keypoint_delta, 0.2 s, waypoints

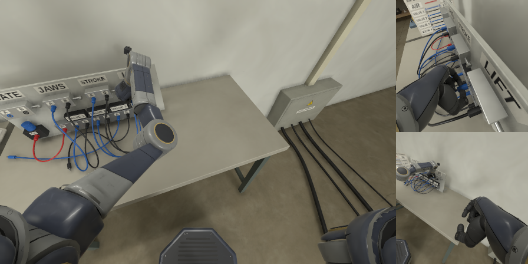R 473 241 271, -45 90 1, -51 -26 82, 10, tips 17 29 106, 18 64 108, 6 44 74, -10 40 66, -21 39 59. L -315 478 585, 1 89 45, 93 -17 33, 1, tips 18 -35 105, 19 -58 107, 7 -45 63, -10 -43 56, -23 -42 51. Base. Head 0 52. Camera 1513, 0 79 61, 100 0 0

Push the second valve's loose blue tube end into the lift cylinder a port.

R500500500498499504503502497t500501499i500500500m500500500r500500500l500501499 L499497501496500499504498502t503480488i503520486m500500500r500500499l500500500 B500500500 E501500
